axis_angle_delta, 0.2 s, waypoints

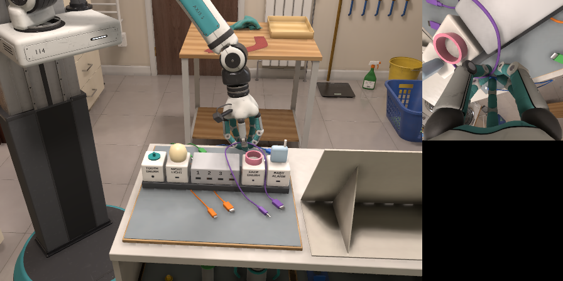R 638 303 943, 21 0 -98, -68 71 -15, 17, tips 0 -16 145, 14 -4 145, 10 13 145, -10 13 145, -14 -5 145. Base. Camera 1299 -414 1560, -64 56 -53, 67 75 0

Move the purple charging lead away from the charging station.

position: 0.0 0.0 0.0; gripper: 1.3; thumb: 0.0 0.3 0.1; index: -0.1 0.0 0.2; middle: -0.1 -0.1 0.1; ring: 0.1 -0.1 0.1; little: 0.1 0.1 0.2
base: 0.0 0.0 0.0
